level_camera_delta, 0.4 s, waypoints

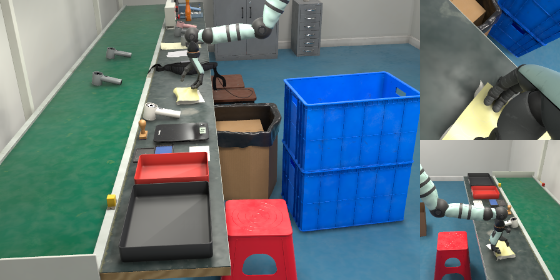R -137 727 2268, -60 80 -8, 79 60 11, 46, tips 15 16 124, 23 77 126, 5 77 126, -13 77 122, -34 77 109. Base. Camera 792, -2 42 91, 100 4 0

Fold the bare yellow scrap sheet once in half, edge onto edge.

R499523500500500500500t500500500i500500500m500500500r500500500l500500500 B500500500
